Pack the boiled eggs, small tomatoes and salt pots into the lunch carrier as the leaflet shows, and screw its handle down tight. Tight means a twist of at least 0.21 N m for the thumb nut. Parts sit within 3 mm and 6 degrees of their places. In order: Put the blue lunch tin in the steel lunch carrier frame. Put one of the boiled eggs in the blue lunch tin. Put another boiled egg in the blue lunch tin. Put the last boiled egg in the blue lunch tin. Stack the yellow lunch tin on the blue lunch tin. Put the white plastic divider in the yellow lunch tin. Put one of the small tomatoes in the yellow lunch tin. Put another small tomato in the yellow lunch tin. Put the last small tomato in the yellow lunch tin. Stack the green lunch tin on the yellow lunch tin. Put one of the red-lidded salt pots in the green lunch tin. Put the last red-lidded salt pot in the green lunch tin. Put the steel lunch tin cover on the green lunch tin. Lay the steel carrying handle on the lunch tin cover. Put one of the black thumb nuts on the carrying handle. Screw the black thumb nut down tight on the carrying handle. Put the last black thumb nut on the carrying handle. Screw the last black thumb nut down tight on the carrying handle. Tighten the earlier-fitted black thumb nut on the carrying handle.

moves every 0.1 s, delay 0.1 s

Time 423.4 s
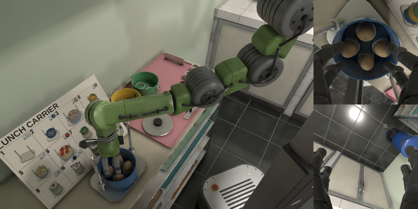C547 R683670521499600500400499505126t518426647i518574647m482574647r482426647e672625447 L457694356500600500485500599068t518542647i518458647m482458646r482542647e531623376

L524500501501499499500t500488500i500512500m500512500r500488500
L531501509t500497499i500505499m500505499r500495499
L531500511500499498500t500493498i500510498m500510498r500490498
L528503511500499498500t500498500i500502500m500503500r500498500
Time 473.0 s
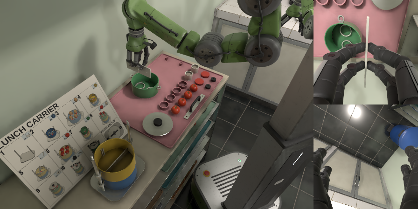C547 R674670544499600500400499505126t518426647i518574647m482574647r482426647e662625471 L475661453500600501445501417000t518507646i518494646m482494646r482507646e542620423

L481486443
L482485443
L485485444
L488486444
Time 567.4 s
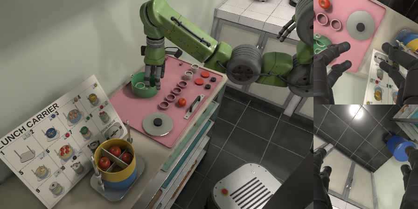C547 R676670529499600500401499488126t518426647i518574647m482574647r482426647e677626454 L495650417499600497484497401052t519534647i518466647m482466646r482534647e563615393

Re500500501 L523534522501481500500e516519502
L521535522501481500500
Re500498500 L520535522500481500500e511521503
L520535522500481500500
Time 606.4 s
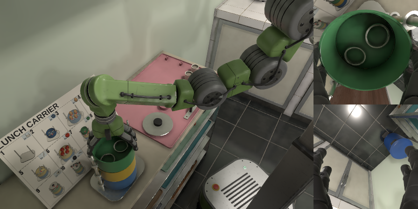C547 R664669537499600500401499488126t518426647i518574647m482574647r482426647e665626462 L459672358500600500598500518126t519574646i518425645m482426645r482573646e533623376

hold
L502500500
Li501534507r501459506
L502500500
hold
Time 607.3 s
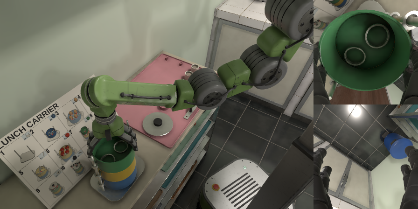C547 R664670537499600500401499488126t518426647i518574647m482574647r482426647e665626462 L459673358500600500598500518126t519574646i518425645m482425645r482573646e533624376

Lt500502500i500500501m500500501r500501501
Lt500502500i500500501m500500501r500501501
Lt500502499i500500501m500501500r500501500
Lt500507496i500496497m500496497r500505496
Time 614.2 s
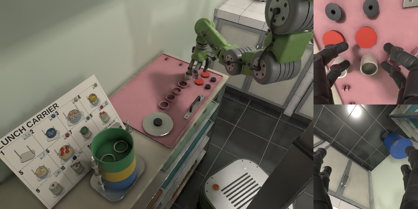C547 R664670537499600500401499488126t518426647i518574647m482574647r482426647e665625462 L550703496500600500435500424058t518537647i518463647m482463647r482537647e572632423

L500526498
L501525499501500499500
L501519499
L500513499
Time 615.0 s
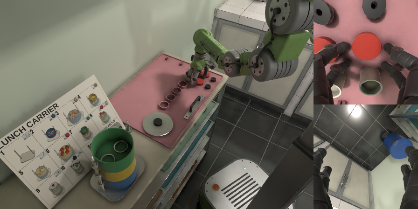C547 R664670537499600500401499488126t518426647i518574647m482574647r482426647e665625462 L550715496500600501434501424058t518537647i518463647m482463647r482537646e571635424

L500503497
Lt500497500i500503500m500503500r500497501
L499503497499500501500t500492500i500509500m500508500r500492500
Lt500488500i500512500m500512500r500488500
L500504497t500488500i500512500m500512500r500488500
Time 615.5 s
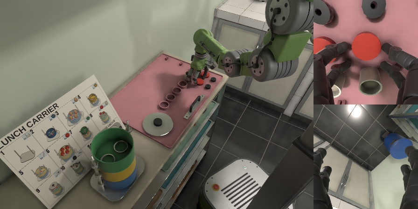C547 R664670537499600500401499488126t518426647i518574647m482574647r482426647e665625462 L550715496500600500434500424051t518532647i518465647m482467647r482533647e571635424

Lt500491500i500512500m500512500r500488500
Lt500501499i500500499m500512500r500488500
Lt500494498i500508498m500505498r500496498
Lt500485495i500521494m500514494r500487494
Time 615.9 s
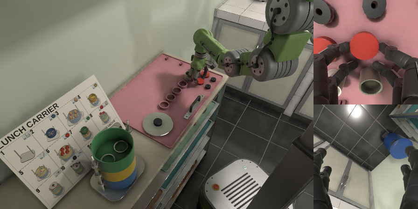C547 R664670537499600500401499488126t518426647i518574647m482574647r482426647e665625462 L550715496500600500434500424045t518528647i518467647m482481647r482519647e571635424

Lt500476492i500533489m500522489r500478489
L500503497500500500500t500475491i500536488m500524488r500476489
Lt500475491i500537487m500516492
Lt500475491m500513494r500488494
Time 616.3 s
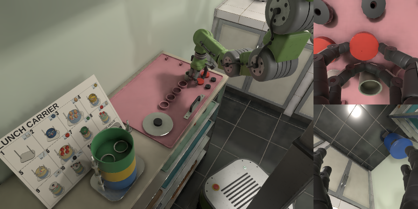C547 R664670537499600500401499488126t518426647i518574647m482574647r482426647e665625462 L550715496500600500434500424042t518526646i518468646m482494640r482505640e571635424

L500501497
L500494497
L500485497
L500478498
L501477498
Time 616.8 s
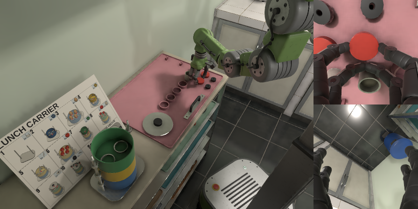C547 R664670537499600500401499488126t518426647i518574647m482574647r482426647e665625462 L550713496500600500435500424042t518526646i518468646m482495641r482506640e571635423

L501481499
L500486500
hold
L499498499
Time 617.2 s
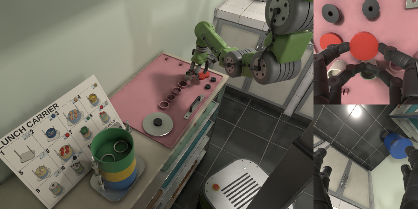C547 R664670537499600500401499488126t518426647i518574647m482574647r482426647e665625462 L550705496500600501434500424042t518526646i518468646m482495641r482506640e572633422

hold
hold
hold
hold
L499500498
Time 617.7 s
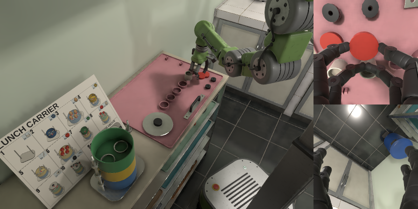C547 R664670537499600500401499488126t518426647i518574647m482574647r482426647e665625462 L550705496500600500435500424042t518526646i518468646m482495641r482506640e572633422

hold
L499500498
hold
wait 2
L497488501
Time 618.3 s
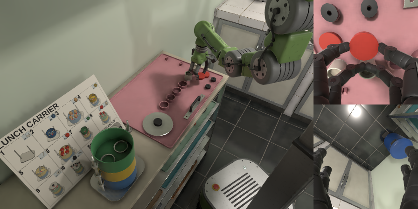C547 R664670537499600500401499488126t518426647i518574647m482574647r482426647e665625462 L550705495500600500434500424042t518526646i518468646m482495641r482506640e572633422

L492478504500499500500
L479482513500496500500
L467495520500493500500
L465503523500493500500
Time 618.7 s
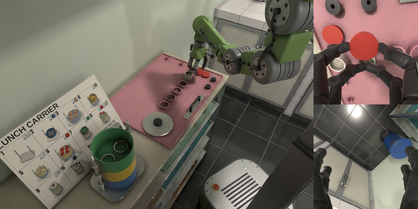C547 R664670537499600500401499488126t518426647i518574647m482574647r482426647e665625462 L546699498500600500436500423042t518526646i518468646m482495641r482506640e570631424

L469505520500494500500
L476504514500496500500
L483502509501497501500
L492501503501498501500
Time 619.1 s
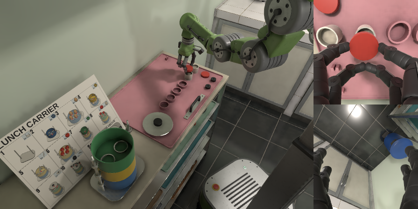C547 R664670537499600500401499488126t518426647i518574647m482574647r482426647e665625462 L533701506501600499443500418042t518526646i518468646m482495641r482506640e562626436

hold
L500499498
hold
L500500499
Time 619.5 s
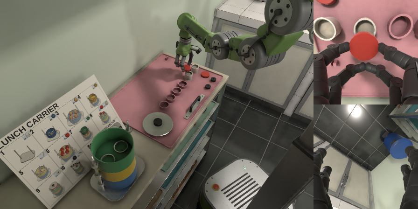C547 R664670537499600500401499488126t518426647i518574647m482574647r482426647e665625462 L531701507500600500445500417042t518526646i518468646m482495641r482506640e561625437

L505502496
L510505492501500500500
L511507490
L509508491501500500500
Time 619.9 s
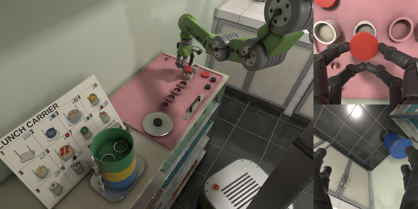C547 R664670537499600500401499488126t518426647i518574647m482574647r482426647e665625462 L533702506500600500445500417042t518526646i518468646m482495641r482506640e562627435

L504508495
L501510498
L499509500
L500508499
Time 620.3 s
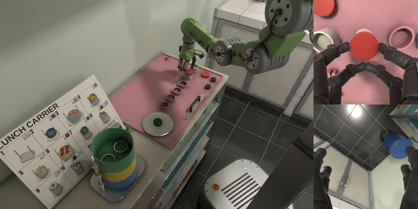C547 R664670537499600500401499488126t518426647i518574647m482574647r482426647e665625462 L535706504500600501445501417042t518526646i518468646m482495641r482506640e563629433

L500506499
L500506498
hold
hold
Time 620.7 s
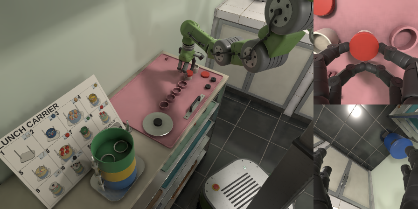C547 R664670537499600500401499488126t518426647i518574647m482574647r482426647e665625462 L535708505500600501445501417042t518526646i518468646m482495641r482506640e563629434

hold
R499500500 L500501498
L501497498e502498498
Re500500500 L501492498e502496498
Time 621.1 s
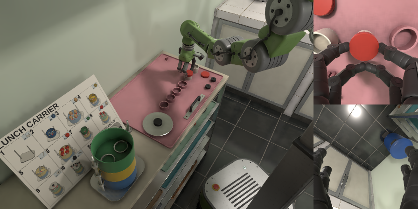C547 R664670537499600500401499488126t518426647i518574647m482574647r482426647e665626462 L535708505500600501445501417042t518526646i518468646m482495641r482506640e563629434

L501486498
L501481499
L501479499
L500480499
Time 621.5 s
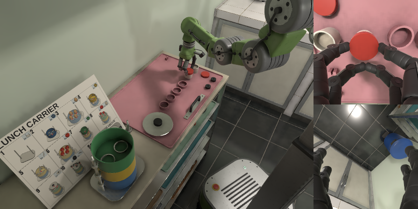C547 R664670537499600500401499488126t518426647i518574647m482574647r482426647e665625462 L535704505500600501445501417042t518526646i518468646m482495641r482506640e564628433

L500484499500500500500
L500491499
L500496499
hold
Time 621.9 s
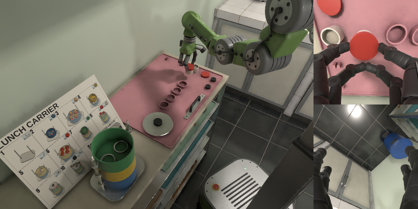C547 R664670537499600500401499488126t518426647i518574647m482574647r482426647e665625462 L535697505499600501445501417042t518526646i518468646m482495641r482506640e564627432

hold
L498485495500499500500
L495472489500498500500
L488469474500493500500
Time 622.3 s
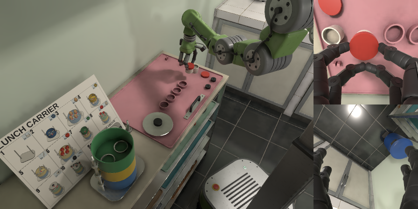C547 R664670537499600500401499488126t518426647i518574647m482574647r482426647e665625462 L535693504499600501445501416042t518526646i518468646m482495641r482506640e564626432

L481476459500487500500
L476479451500484500500
L473480449499484500500
L473481448499484500500
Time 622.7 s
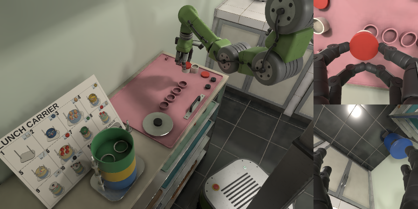C547 R664670537499600500401499488126t518426647i518574647m482574647r482426647e665625462 L527683488499600502461502408042t518526646i518468646m482495641r482506640e565627420

L473481448499484500500
L474481449499484500500
L474481449498484499500
L474482449498484499500
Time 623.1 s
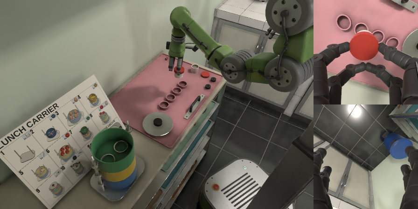C547 R664670537499600500401499488126t518426647i518574647m482574647r482426647e665625462 L516675467499600502482502402042t518526646i518468646m482495641r482506640e565627408

L474482450499484500500
L475483450499484500500
L475483450499484500500
L475482450498483500500
